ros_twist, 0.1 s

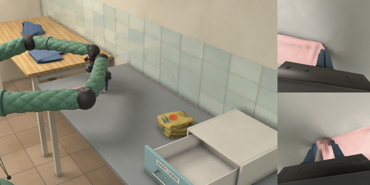R 875 -130 15, -3 1 -100, -100 7 4, 47. L 885 -24 41, -1 -5 -100, 100 -7 -1, 2. Base. Camera -136 -1909 1020, 53 72 -45, 81 -59 1

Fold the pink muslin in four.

right_twist: {linear: {x: -0.002, y: -0.004, z: -0.015}, angular: {x: 0.00, y: 0.00, z: 0.00}}
right_gripper: {position: 0.047}
left_twist: {linear: {x: 0.000, y: 0.000, z: 0.000}, angular: {x: 0.00, y: 0.00, z: 0.00}}
left_gripper: {position: 0.000}
cmd_vel: {linear: {x: 0.000, y: 0.000}, angular: {z: 0.00}}
